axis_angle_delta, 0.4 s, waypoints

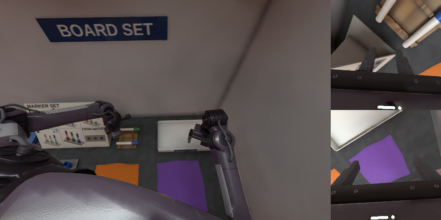R 442 -27 1041, 0 0 -100, 0 -100 0, 110. L 394 467 913, 10 35 -93, -54 -77 -35, 40. Base. Camera 124 32 1650, 58 23 -79, 37 -93 0

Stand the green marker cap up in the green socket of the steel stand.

right position: 0.1 0.0 0.0
left position: 7.7 -2.4 -1.5; rotation: -0.09 0.62 -0.78 32.5
base: 0.0 0.0 0.0
